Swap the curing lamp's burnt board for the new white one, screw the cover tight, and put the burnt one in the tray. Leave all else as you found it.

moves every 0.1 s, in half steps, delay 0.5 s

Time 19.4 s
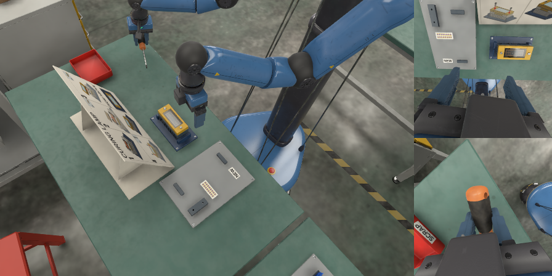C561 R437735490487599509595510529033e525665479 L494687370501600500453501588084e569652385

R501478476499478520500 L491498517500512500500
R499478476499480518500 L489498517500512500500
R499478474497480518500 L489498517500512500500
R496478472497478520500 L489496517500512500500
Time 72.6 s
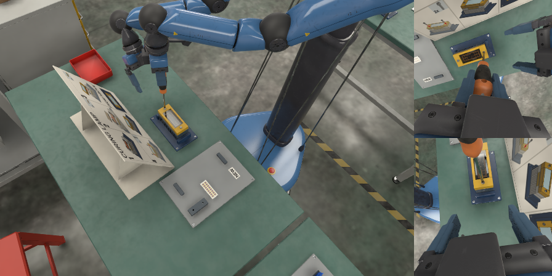C561 R456719420538582457424500435092e511659467 L469689403500600499478501597031e549633399

L498508500500464498500
L498510496502464498500
L502510500500466500500
L502510500500466500500
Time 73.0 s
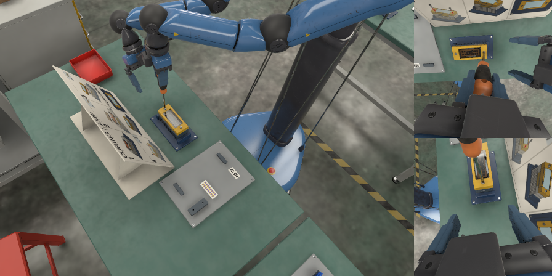C561 R456718420538582457424500435092e511659467 L469689403500600499453501588031e549634399

L502510500500466500500
L502508500500464500500
L502510500500464500500
L502510500500466500500
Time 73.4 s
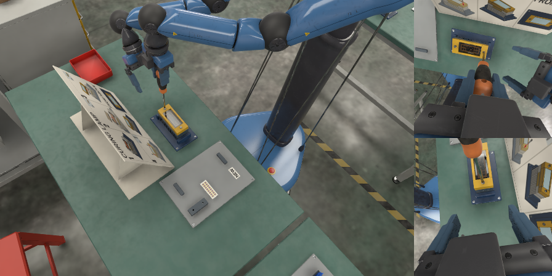C561 R456719420538582457424500435092e511659467 L469689403501600500431501573031e548633399

L502510500500466500500
L502508500500464500500
L502508496502464500500
L498510496502466498500
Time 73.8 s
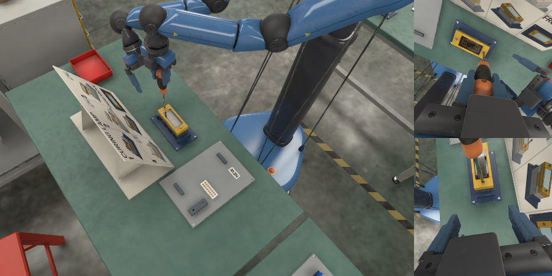C561 R456719420538582457424500435092e511659467 L469689403501600499415501552031e549633399

L498510500500466498500
L502508502498464500500
L502510500500464500500
L502510500500466500500
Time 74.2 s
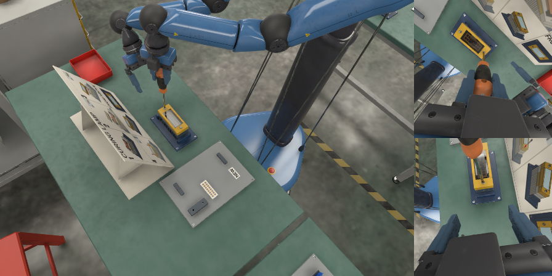C561 R456719420538582457424500435092e511659467 L469689403500600500404500528031e549634399

L502510500500466500500
L502508500500464500500
L502508500500464500500
L502510500500466500500
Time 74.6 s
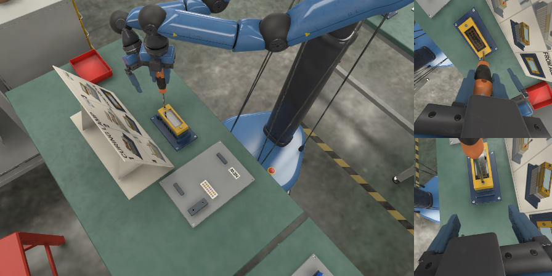C561 R456719420538582457424500435092e511659467 L469689403501600500400501502031e548633399

L502510500500466500500
L502510500500464500500
L498508500500464498500
L498510500500466498500
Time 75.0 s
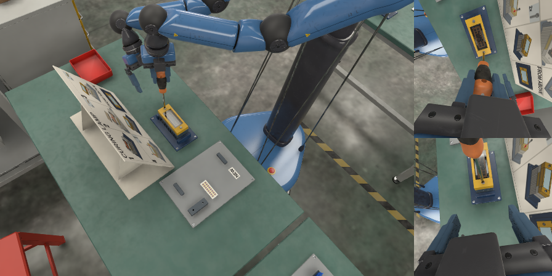C561 R456719420538582457424500435092e511659467 L469689403500600501403500476031e549634399

L502510500500466500500
L502510500500464500500
L502504500500474500500
L502498500500494500500
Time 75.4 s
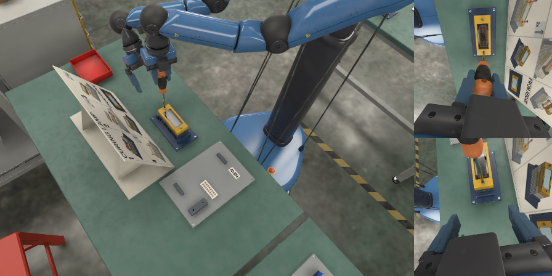C561 R457718420538582457424500435092e511659467 L469689403500600501413500451031e549633399

L502496500500506500500
L502496500500508500500
L502496500500506500500
L502496500
